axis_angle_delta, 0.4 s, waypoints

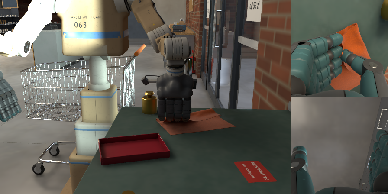R 662 -241 77, 0 0 -100, 0 100 0, 156, tips 0 -96 181, 43 93 184, 14 93 184, -14 93 184, -43 93 184. L 579 433 42, -27 -1 -96, -96 0 27, 0, tips 0 14 179, 43 -4 178, 14 -4 178, -14 -4 178, -43 -4 178. Camera 1566 424 401, -96 -9 -28, -9 100 -1

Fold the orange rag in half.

right position: 0.0 0.0 0.0; rotation: 0.83 -0.54 0.09 0.1
left position: 0.1 0.0 0.1; rotation: 0.46 -0.89 0.06 0.3; thumb: 0.0 -1.4 -0.6; index: 0.0 0.9 -0.5; middle: 0.0 0.9 -0.5; ring: 0.0 0.9 -0.5; little: 0.0 0.9 -0.5
